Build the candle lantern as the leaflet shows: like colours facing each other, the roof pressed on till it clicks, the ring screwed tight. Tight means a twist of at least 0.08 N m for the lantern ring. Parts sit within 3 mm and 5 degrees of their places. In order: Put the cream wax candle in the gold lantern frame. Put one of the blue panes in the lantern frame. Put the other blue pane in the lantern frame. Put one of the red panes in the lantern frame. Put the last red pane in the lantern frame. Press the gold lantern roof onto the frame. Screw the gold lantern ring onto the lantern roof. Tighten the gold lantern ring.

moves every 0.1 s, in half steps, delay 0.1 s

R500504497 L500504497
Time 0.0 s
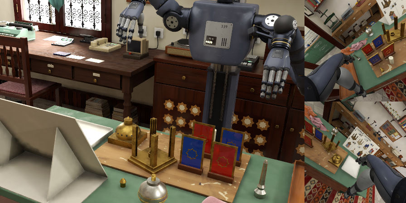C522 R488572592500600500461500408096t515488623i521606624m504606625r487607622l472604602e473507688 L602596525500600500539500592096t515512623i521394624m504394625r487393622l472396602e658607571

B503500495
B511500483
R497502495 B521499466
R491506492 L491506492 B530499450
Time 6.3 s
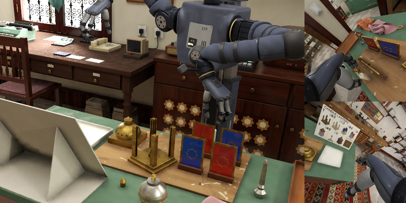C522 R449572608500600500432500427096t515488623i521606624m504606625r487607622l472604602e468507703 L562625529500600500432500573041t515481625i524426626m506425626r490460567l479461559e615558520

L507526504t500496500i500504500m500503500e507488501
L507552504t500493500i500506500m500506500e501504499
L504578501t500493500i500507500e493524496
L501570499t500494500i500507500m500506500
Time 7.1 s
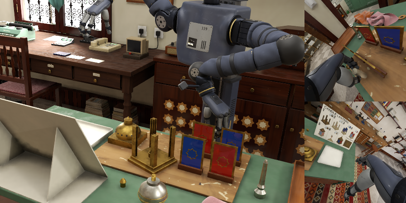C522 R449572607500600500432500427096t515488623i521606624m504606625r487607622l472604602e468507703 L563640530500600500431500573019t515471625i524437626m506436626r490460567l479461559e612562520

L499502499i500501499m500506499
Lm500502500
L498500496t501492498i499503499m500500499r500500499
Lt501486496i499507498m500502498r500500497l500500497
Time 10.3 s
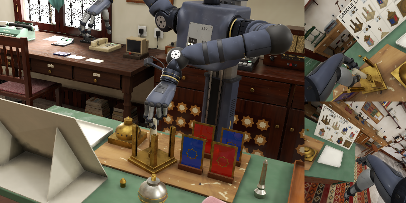C522 R449572608500600500432500427096t515488623i521606624m504606625r487607622l472604602e468507703 L510622506500600500552500585014t515469624i524440626m506440625r490457556l478459551e600555520

hold
L498504496
L498520496498500506500
L500538497495500512500
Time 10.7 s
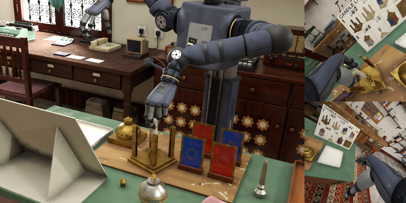C522 R450572608500600500432500427096t515488623i521606624m504606625r487607622l472604602e468507703 L510623506500600501552500585014t515469624i524440626m506440625r490457556l478459551e601555520

L503542497
L503536497499500504500
L501522496
hold
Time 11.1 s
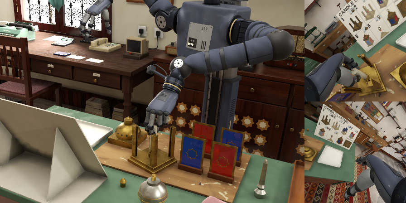C522 R450572607500600500432500427096t515488623i521606624m504606625r487607622l472604602e468507703 L510630506494600498552505585014t515469624i524440626m506440625r490457556l478459551e602560520

hold
L499504499
L499506499
L499510499
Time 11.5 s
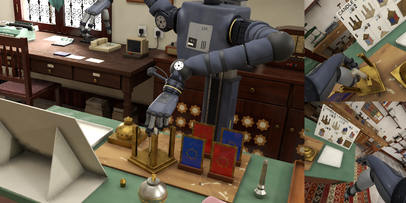C522 R449572608500600500432500427096t515488623i521606624m504606625r487607622l472604602e468507703 L510631506494600498552505585014t515469624i524440626m506440625r490457556l478459551e602560520

L500514497
L500516497
L500516497
L499514499
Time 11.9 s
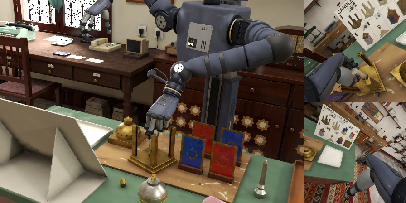C522 R449572608500600500432500427096t515488623i521606624m504606625r487607622l472604602e468507703 L511633506494600498552505585014t515469624i524440626m506440625r490457556l478459551e602562519

L499514499
L499514499
hold
hold
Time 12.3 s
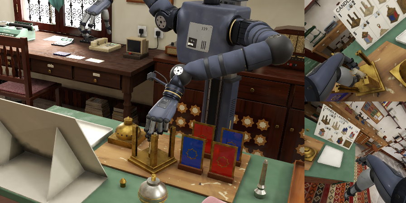C522 R449572608500600500432500427096t515488623i521606624m504606625r487607622l472604602e468507703 L510635506494600498552505585014t515469624i524440626m506440625r490457556l478459551e602563519

L500504497t501486496m500506498
L498502496t500494499i499504499m500503499
Lt500501500i500499500m500499500
L497498497t500501500i500498500m500498500
L499482499t500502500i500497500m500497500e510480501
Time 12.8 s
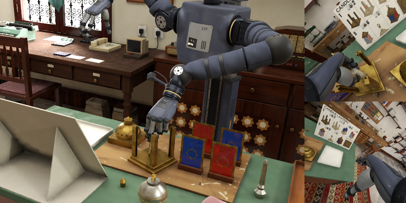C522 R449572608500600500432500427096t515488623i521606624m504606625r487607622l472604602e468507703 L510635506494600498552505585016t514470625i524439626m506440625r490457556l478459551e602563519

L499464499t500499500i500501500m500500499e511468502
L500450497501498499500t500502500i500498500m500498500e514468502
L505442497500496497500t501504500i500495500m500496500r500502504l500500502e519466503
L529438486500494497500t501503500l500501503
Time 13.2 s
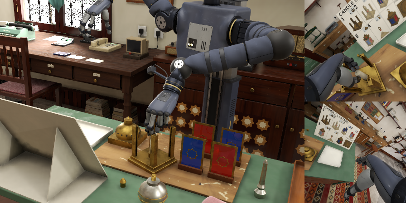C522 R449572608500600500432500427096t515488623i521606624m504606625r487607622l472604602e468507703 L510628506494600498552504585018t514471624i524438626m506438625r490457556l478459551e603558520

L558448477501492496500i500497499r500502507l501502506
L583474467504490496500m500498500r500500504
L594502463504490496500r500500504l500500503
L590516462502490494500l500500502
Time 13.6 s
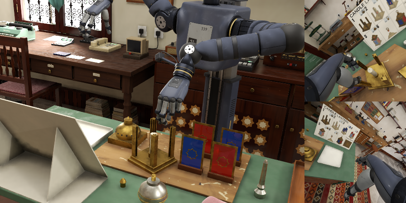C522 R449572608500600500432500427096t515488623i521606624m504606625r487607622l472604602e468507703 L522617502497600499547503588026t515474624i524433625m506433625r490459562l479460556e614554521

L575520467501492496500r499500502l500500502e572506516
L554518476501494496500
L536512484r500501501
L516508491r500501501
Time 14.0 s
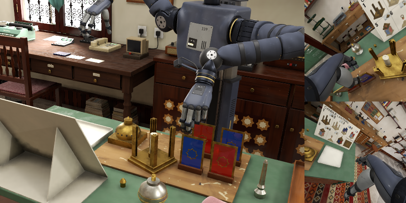C522 R450572608500600500432500427096t515488623i521606624m504606625r487607622l472604602e468507703 L539620496500600500541500591026t515474624i524433625m506432625r490459565l479460559e629556524

hold
Lr500500501
hold
L499504499
L500514497
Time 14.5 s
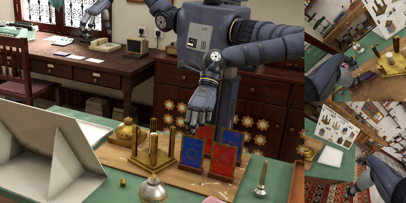C522 R449572608500600500432500427096t515488623i521606624m504606625r487607622l472604602e468507703 L541620495500600500541500591026t515474624i524433625m506432625r490460566l479460559e629556524

L500528497t500495500i500503500m501503500
L500544497i500504500m501504500
L500554497t500495500i500504500m500504500
L500546497t500495500i500504500m500504500
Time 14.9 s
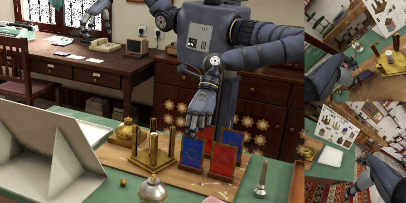C522 R450572608500600500432500427096t515488623i521606624m504606625r487607622l472604602e468507703 L541625495500600500541500591021t515471625i524435625m507435625r490460566l479460559e629558524

L500528497t500496500i500504500m500504500
L500514497t500496500i500504500m500504500
L499508499t500495500i500504500m500505500
L499504499t500495500i500504500m500505500
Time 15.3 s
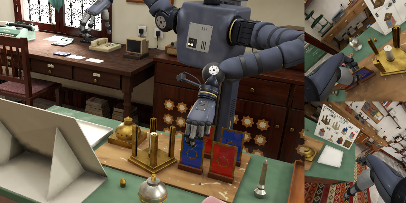C522 R449572608500600500432500427096t515488623i521606624m504606625r487607622l472604602e468507703 L541631495500600500541500591011t515466625i524440625m506439625r490460566l479460559e628560523

L498502496t500495500i500505500m500505500
Lt500495500i500505500m500505500
Lt500498500i500505500m500505500
Lt500494498i499502499m500502499
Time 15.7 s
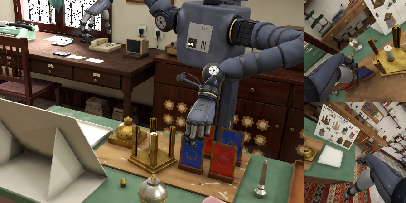C522 R449572608500600500432500427096t515488623i521606624m504606625r487607622l472604602e468507703 L541631495500600500541500591002t515461625i524444626m507445626r490460566l479460559e628561523

Lt501484494i498505498m499505497r500500498l500500499
L499500499t502475490i498508496m499508495r500500497l500500497
L499482499t503475489i498511495m499511494l501500497e512486505
L499458499i498512495m499512494r500500497e520478507
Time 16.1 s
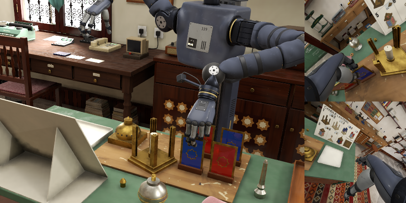C522 R449572608500600500432500427096t515488623i521606624m504606625r487607622l472604602e468507703 L541631495500600500541500591000t515459624i523445626m506445625r490460564l478460558e628560523

L500432497500506500500i497512495r500500497l501499498e528476511
L500414497500512500500l500500498e533478514
L497402497499514501500r500500497l500500498e532472515
L492396501499514501500l500500498
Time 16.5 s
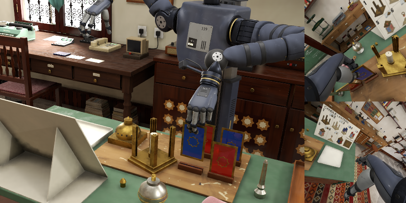C522 R449572608500600500432500427096t515488623i521606624m504606625r487607622l472604602e468507703 L541617495500600500545500589000t515459624i524445625m506445625r490460561l479460555e631556524

L476400503499514501500
L455412506500514503500r500499497l500499498
L428436506500514503500
L408462504500514500500
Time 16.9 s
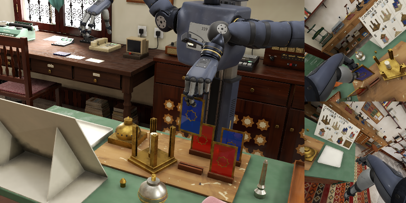C522 R450571608500600500432500427096t515488623i521606624m504606625r487607622l472604602e468507703 L537596496498600499554502584000t515459624i524445625m506445625r490460559l479460553e630550525

L397486505499516501500r500499499l500499499e426472490
L396502506499514501500e426478493
L407514506499512501500e432490496
L421520505499512501500r499499499e443498498
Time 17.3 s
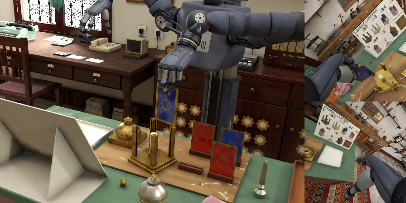C522 R449572607500600500432500427096t515488623i521606624m504606625r487607622l472604602e468507703 L516591497497600498563503578000t515459624i524445625m506445625r490458557l478458551e613544523

L443520501497508503500
L466518499500504503500
L484514497500502503500
hold
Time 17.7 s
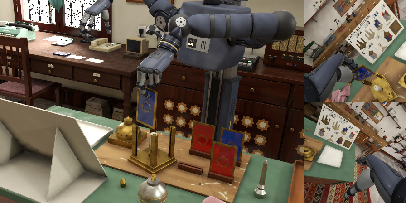C522 R449572608500600500432500427096t515488623i521606624m504606625r487607622l472604602e468507703 L503594498496600498567504574000t515459624i524445625m506445625r490458556l478458551e601545522

hold
hold
L499508499500502497500
L497512497501504493500
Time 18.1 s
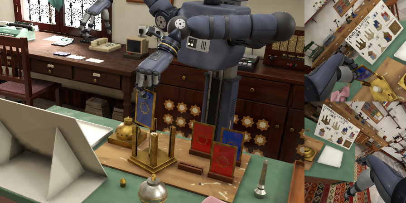C522 R449572608500600500432500427096t515488623i521606624m504606625r487607622l472604602e468507703 L503595498495600498568505574000t515459624i524445625m506445625r490458556l478458551e601546522

L497514497
L498512496500500497500
hold
hold
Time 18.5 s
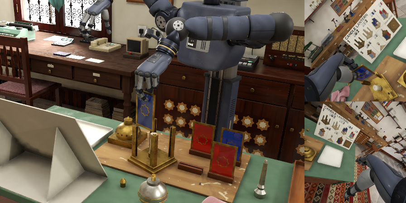C522 R449572608500600500432500427096t515488623i521606624m504606625r487607622l472604602e468507703 L503597498499600498569502572000t515459624i524445625m506445625r490458556l478458551e600546522

hold
L497506497
L497510495
L497514492
L497514495
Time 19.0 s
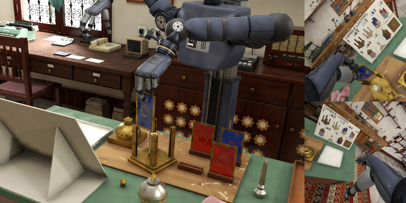C522 R449572608500600500432500427096t515488623i521606624m504606625r487607622l472604602e468507703 L503598498499600498569502572000t515459624i524445625m506445625r490458556l478458551e600546522

L497514497
L499514499
L499510499
hold
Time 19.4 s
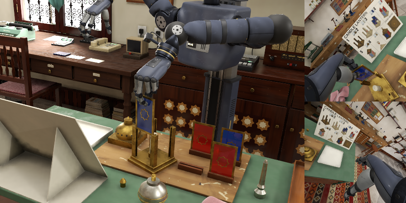C522 R449572608500600500432500427096t515488623i521606624m504606625r487607622l472604602e468507703 L502600498499600498569502572000t515459624i524445625m506445625r490458556l478458551e599547522

hold
L500524497
L500548497t502477490m499512493r500499500
L501572499e507520495
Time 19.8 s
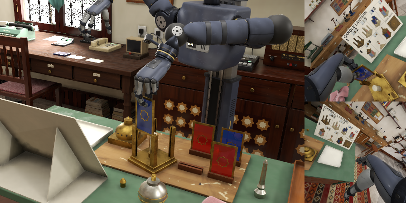C522 R449572608500600500432500427096t515488623i521606624m504606625r487607622l472604602e468507703 L502602498499600498569503572000t515459624i524445625m506445625r490458556l478458551e599548521

L500580497e507522495
L499582499e504526496
L497574497e503524497
L497558497
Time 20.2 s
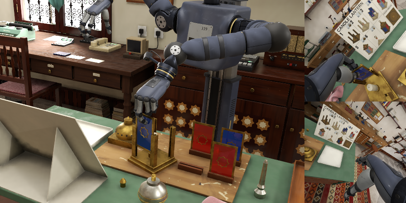C522 R449572607500600500432500427096t515488623i521606624m504606625r487607622l472604602e468507703 L503617498499600498569502572000t515459624i524445625m505446625r490457556l478458551e598554520

L499540499
L499522499
hold
hold
